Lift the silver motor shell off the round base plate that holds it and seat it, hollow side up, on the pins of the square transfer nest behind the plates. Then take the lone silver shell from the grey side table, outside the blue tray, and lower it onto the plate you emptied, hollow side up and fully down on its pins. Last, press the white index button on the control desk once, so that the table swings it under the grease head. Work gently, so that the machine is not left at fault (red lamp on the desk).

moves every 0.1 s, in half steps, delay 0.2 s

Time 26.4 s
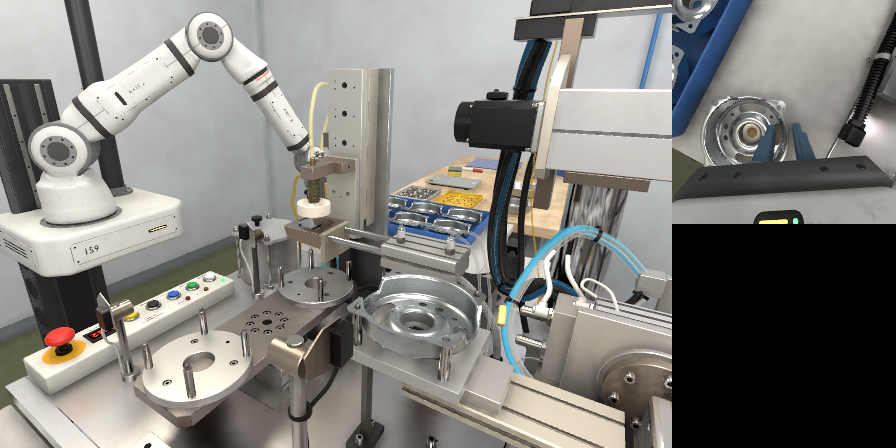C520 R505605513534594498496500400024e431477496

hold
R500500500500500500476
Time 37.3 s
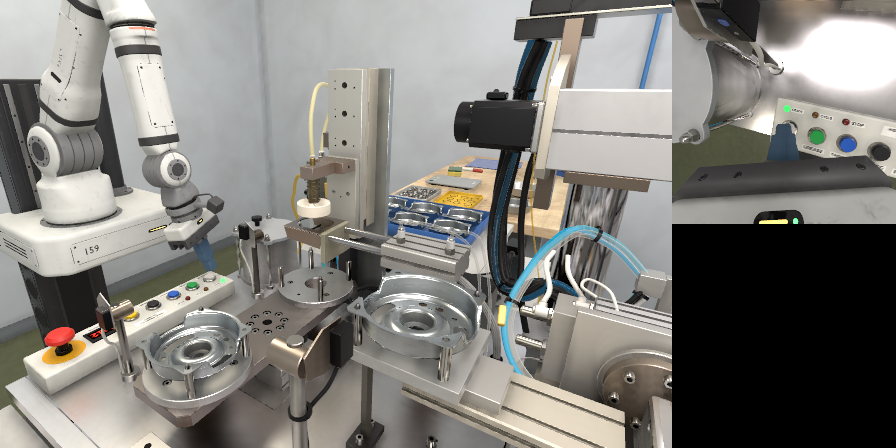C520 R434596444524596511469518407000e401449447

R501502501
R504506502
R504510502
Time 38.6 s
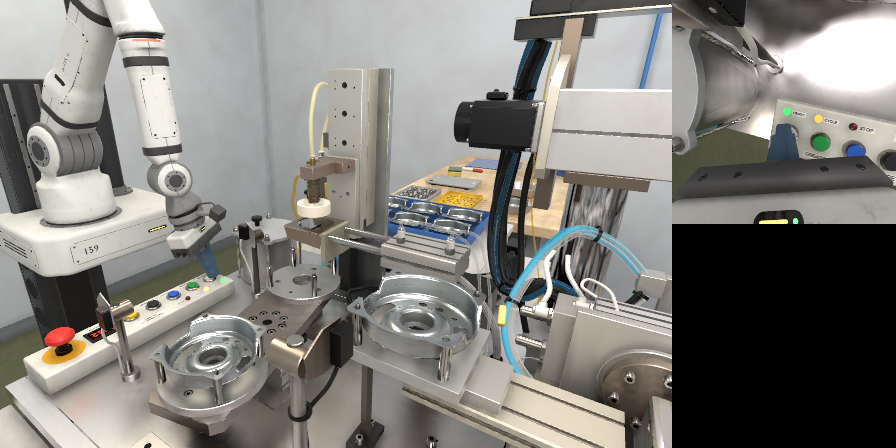C520 R435600445524596511469519407000e406452445

hold
hold
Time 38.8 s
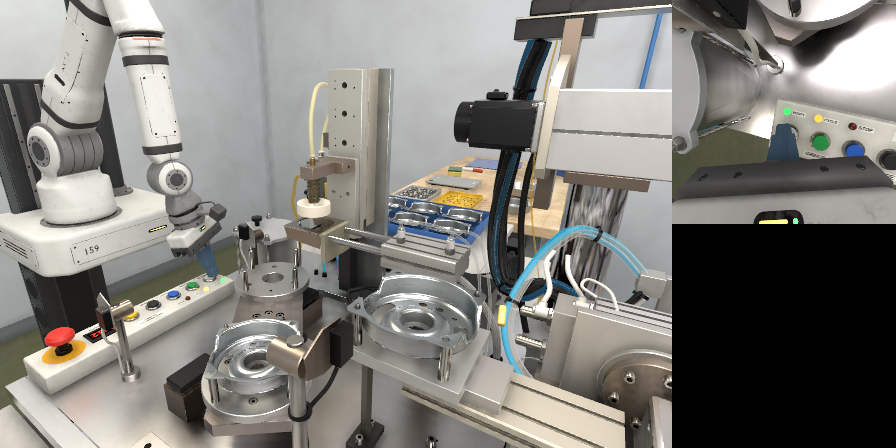C520 R435600445524596511469519407000e406452445

hold
R500472500503500500522
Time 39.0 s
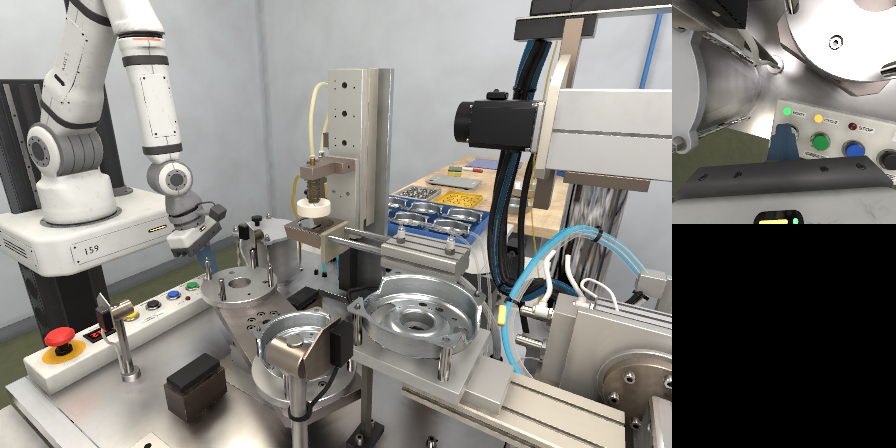C520 R435600445524596511469519407000e406452445

R501444499501500499540
R501430499499500499540
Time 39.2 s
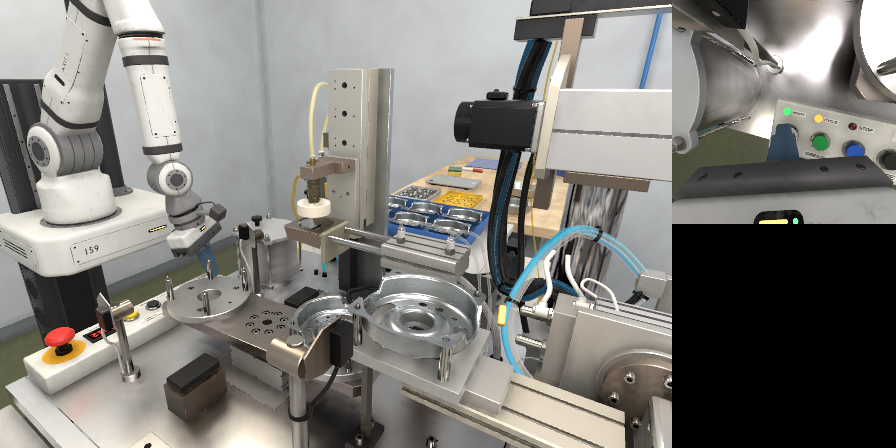C520 R435600445524596512469519407000e403451446

R501430501500500500540
R501432499500500500540
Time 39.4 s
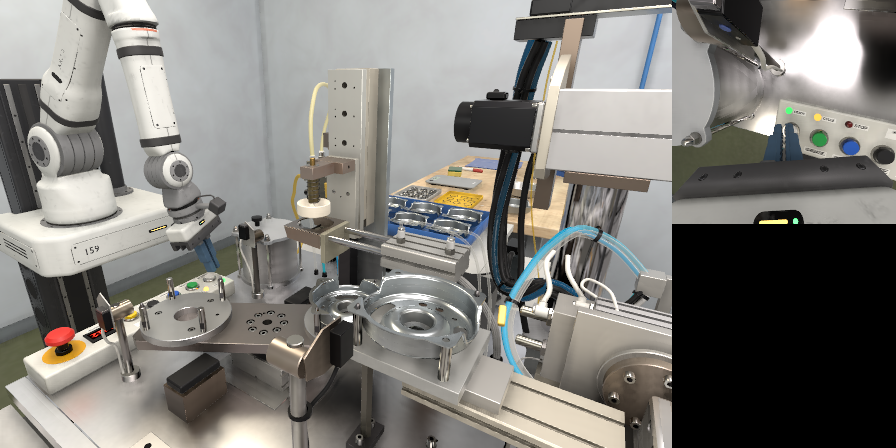C520 R435593445524596512469519407013e396445449

R500436497500500500540
R499446499500500500540
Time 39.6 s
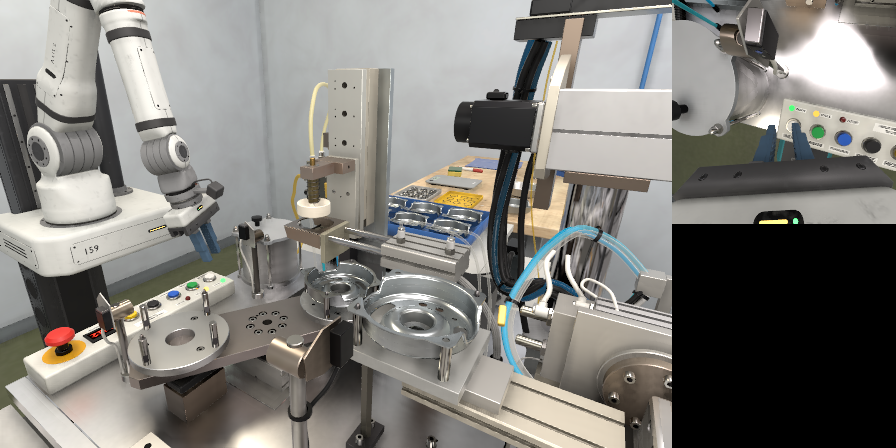C520 R435585445524596512469519407031e388441453

R500460500501500501540
R503474500501500501540
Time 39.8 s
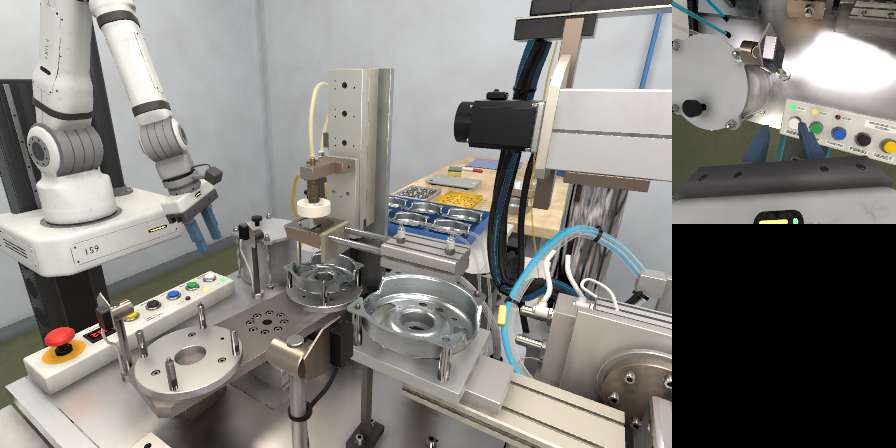C520 R435578444525596512469519407049e381438456

R501488499500500500540
R499498501500500500539
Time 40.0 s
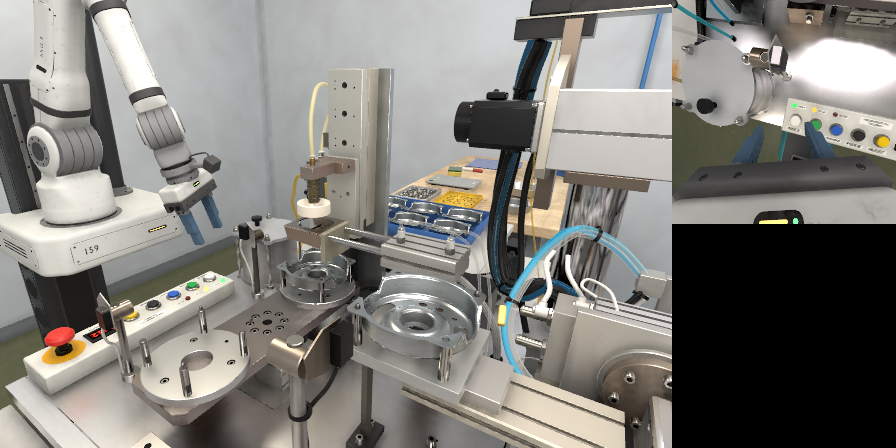C520 R435575445524596512469519407067e378437457

hold
hold
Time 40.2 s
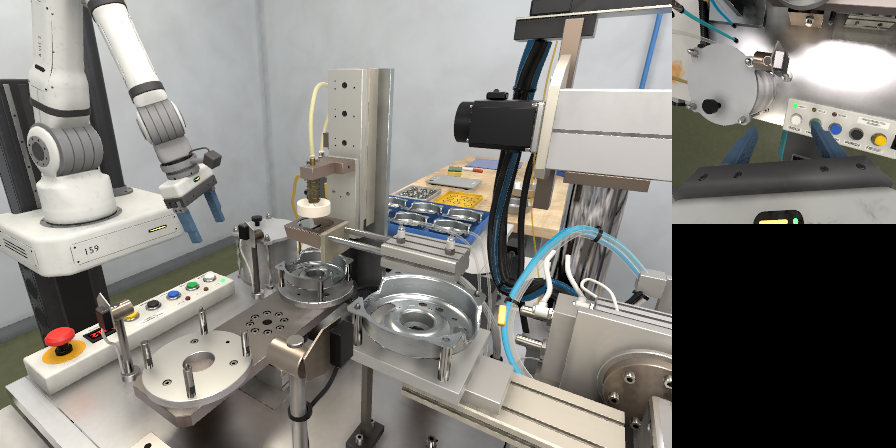C520 R435574444524596512469519407085e378437457

hold
hold
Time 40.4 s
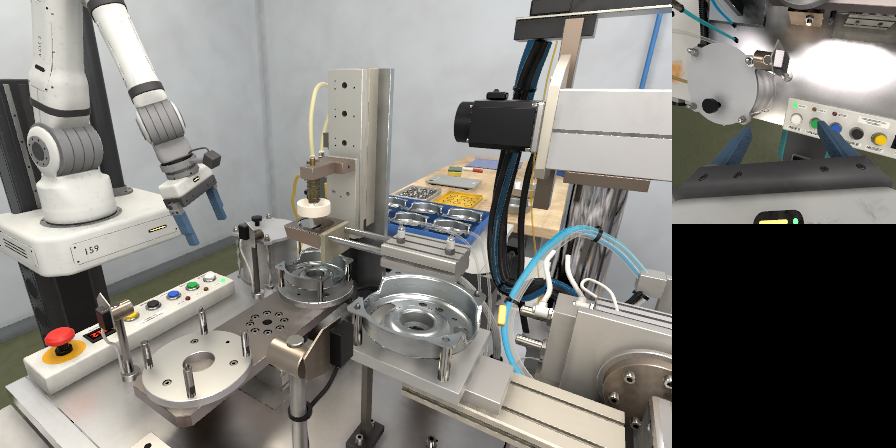C520 R435574445524596512469519407103e378437457

hold
hold
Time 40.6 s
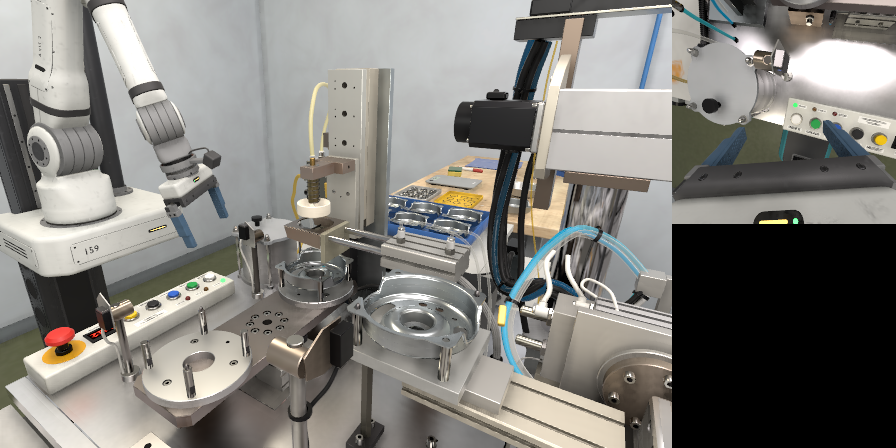C520 R435574445524596512469519407110e378437457

hold
hold
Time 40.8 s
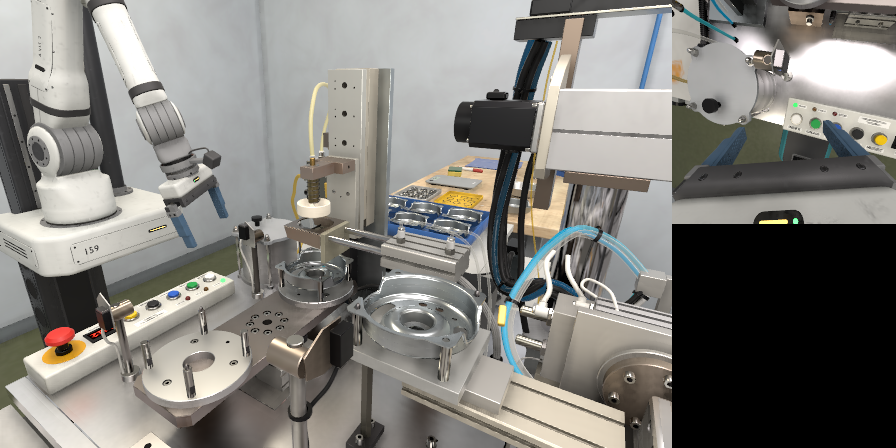C520 R435574445524596512469519407110e378437457

hold
hold
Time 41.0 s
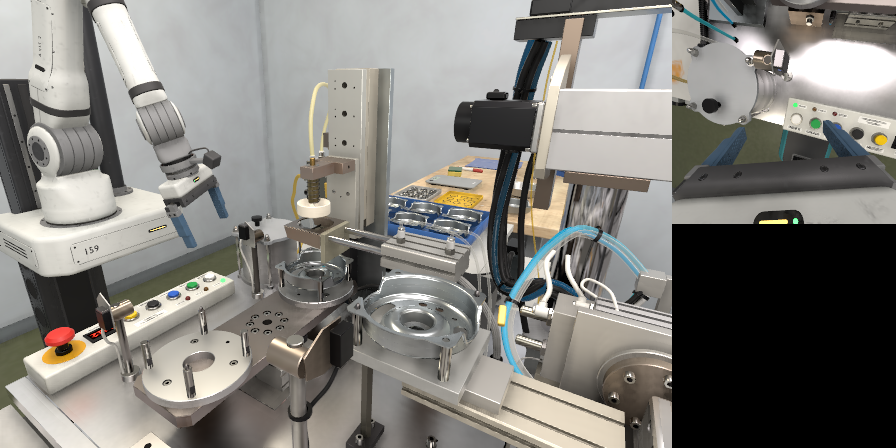C520 R435574445524596512469519407110e378437457

hold
hold
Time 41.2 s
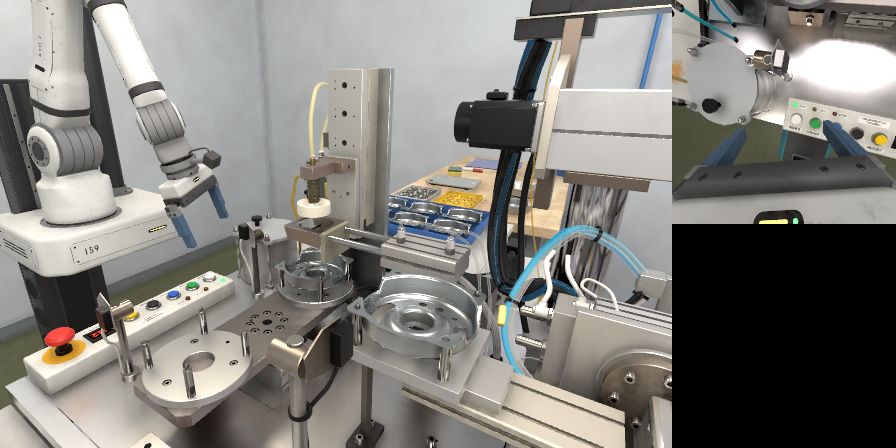C520 R435574445524596512469519407110e378437457

hold
hold
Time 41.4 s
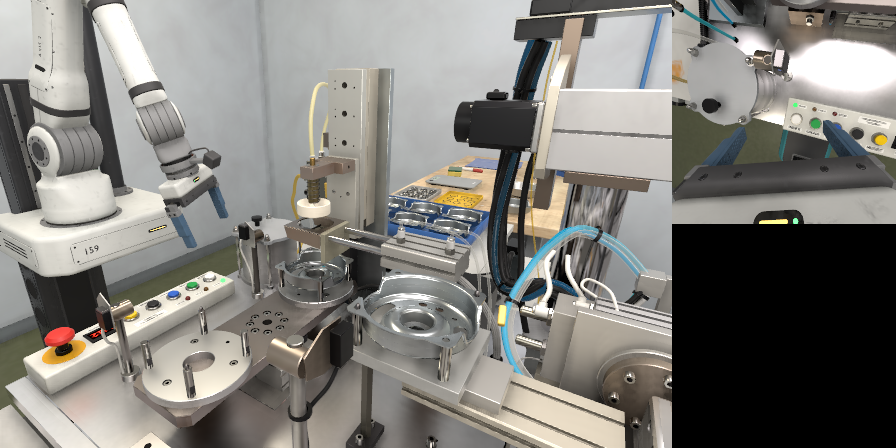C520 R435574445524596512469519407110e378437457

done
